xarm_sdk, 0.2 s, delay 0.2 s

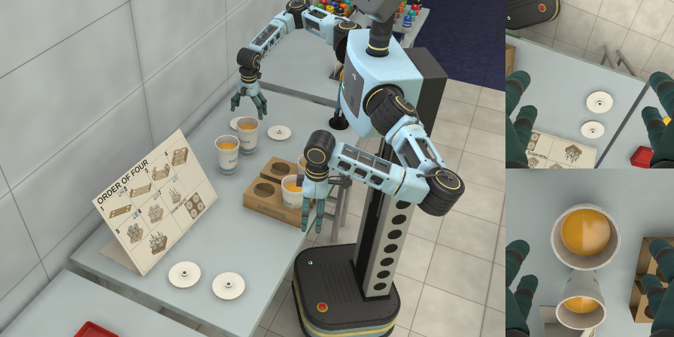R 409 -281 207, 0 1 -100, -83 56 0, 105, tips 19 -61 131, 19 60 131, -19 60 131, -19 -60 131. L 319 398 336, 0 0 -100, 25 97 0, 104, tips 19 60 131, 19 -60 131, -19 -60 131, -19 60 131. Base. Camera 602 1322 1325, -10 -74 -66, -99 13 0
right.set_servo_cartesian([409.3, -280.8, 206.7, 179.7, 0.5, -124.4])
right.set_gripper_position(796)
right.move_thumb(19.0, -60.6, 131.0)
right.move_index(18.6, 60.1, 131.3)
right.move_middle(-18.6, 59.8, 131.2)
right.move_ring(-18.6, -60.1, 131.3)
left.set_servo_cartesian([318.9, 398.1, 335.6, -179.9, 0.2, 165.3])
left.set_gripper_position(790)
left.move_thumb(18.6, 60.1, 130.9)
left.move_index(18.6, -60.0, 130.8)
left.move_middle(-18.6, -60.4, 131.4)
left.move_ring(-18.6, 60.1, 130.9)
base.move(0.0, 0.0, 0.0)

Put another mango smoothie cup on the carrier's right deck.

right.set_servo_cartesian([410.8, -283.9, 199.8, 180.2, 0.3, -124.4])
right.move_thumb(18.9, -60.8, 130.9)
right.move_index(18.6, 60.5, 131.0)
right.move_middle(-18.6, 60.7, 131.6)
right.move_ring(-18.6, -60.0, 131.4)
left.set_servo_cartesian([318.9, 398.6, 335.4, -180.0, 0.1, 165.3])
left.set_gripper_position(788)
left.move_index(18.6, -59.7, 130.6)
left.move_middle(-18.6, -60.3, 131.4)
left.move_ring(-18.6, 59.7, 130.9)
base.move(0.0, 0.1, 0.0)
